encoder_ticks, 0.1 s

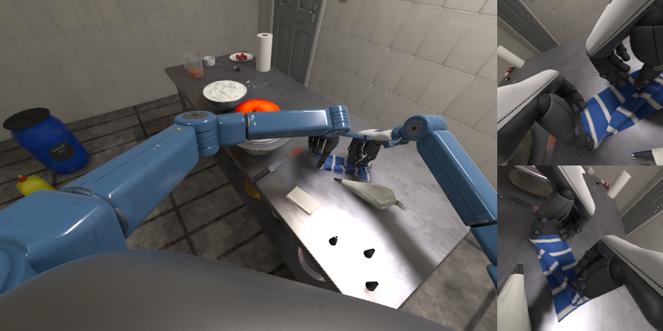R joints 42 40 -33 87 62 -73 -10, 813 -303 23, -8 2 -100, 82 57 -5, 12, tips 21 49 177, 30 83 178, 6 83 177, -18 85 172, -39 88 155. L joints 73 5 -85 74 40 -74 69, 824 -161 22, -4 1 -100, -100 7 4, 64, tips 13 2 176, 30 -83 178, 6 -83 178, -18 -85 172, -39 -87 155. Torso joints 380. Camera 135 16 651, 65 16 -75, 23 -97 0
2523,2504,1671,3043,2753,1223,1937,12,21,49,177,30,83,178,6,83,177,-18,85,172,-39,88,155,2873,2106,1080,2895,2504,1200,2839,64,13,2,176,30,-83,178,6,-83,178,-18,-85,172,-39,-87,155,380

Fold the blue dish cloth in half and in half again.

2523,2503,1670,3041,2753,1222,1937,27,19,32,177,29,84,178,6,85,178,-18,85,172,-39,88,155,2872,2106,1079,2893,2505,1201,2838,65,13,2,176,30,-84,178,6,-84,178,-18,-85,172,-39,-88,155,380
